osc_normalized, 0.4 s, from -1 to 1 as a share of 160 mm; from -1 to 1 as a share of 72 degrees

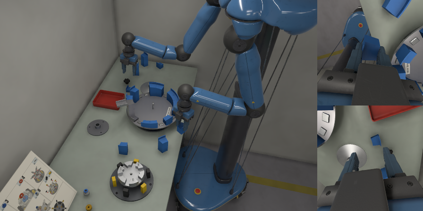R 538 -237 179, 3 1 -100, 93 -36 2, 56. L 252 186 145, 0 1 -100, 72 -69 -1, 35. Base. Camera 418 1129 1159, -3 -73 -68, -100 3 2

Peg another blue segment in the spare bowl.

[0.054, -0.203, -0.578, 0.003, 0.023, 0.053, -0.20, -0.035, -0.482, -0.073, 0.002, -0.002, 0.092, 0.46, 0.000, 0.000, 0.000]
